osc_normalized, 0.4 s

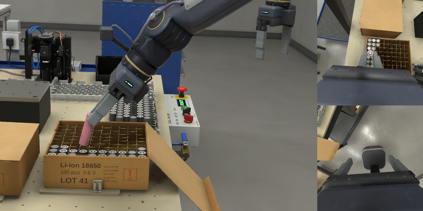R 444 40 229, 0 0 -100, 0 -100 0, 110. L 497 597 154, 43 43 -79, 72 -70 0, 17. Camera -224 1207 480, 64 -71 -30, -73 -68 5

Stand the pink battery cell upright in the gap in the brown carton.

[0.000, 0.000, 0.000, 0.000, 0.000, 0.000, -1.00, -0.002, 0.006, -0.023, 0.000, 0.000, 0.000, 1.00]
